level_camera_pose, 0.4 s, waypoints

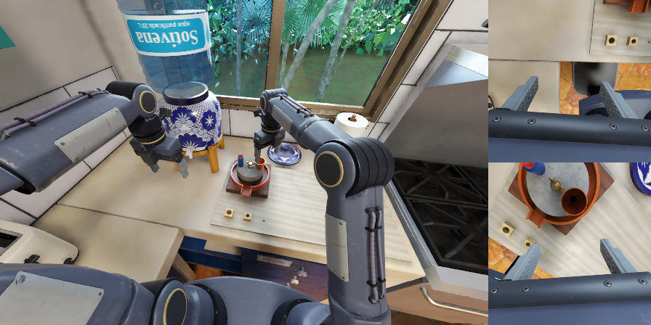R 92 457 500, 0 100 0, 82 0 57, 87. L -222 377 345, 2 100 4, 97 -1 -24, 90. Base. Camera 694, 0 71 71, 100 0 0
R523614375500600500582500557087 L444594336502600504597499476090 B500500500

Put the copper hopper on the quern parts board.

R521617380500600500559500580084 L456599350506599510592499461078
